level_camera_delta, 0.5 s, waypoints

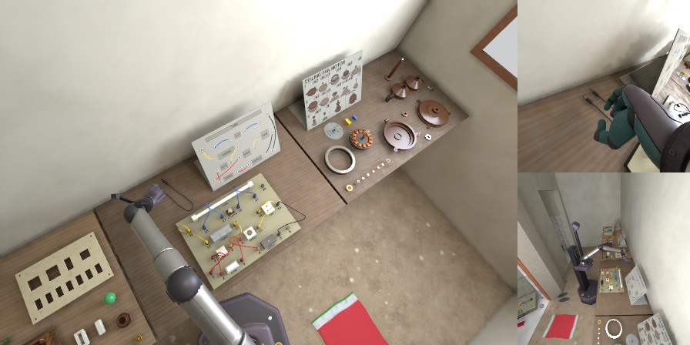R -361 1223 395, -18 98 8, 40 0 92, 10, tips 18 29 106, 17 65 108, 7 44 74, -10 41 66, -21 39 60. Base. Camera 1323, 8 91 40, 100 -9 0

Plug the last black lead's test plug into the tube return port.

R501565574513522524501t500499500i500501500m500500500r500500500l500500500 B500500500
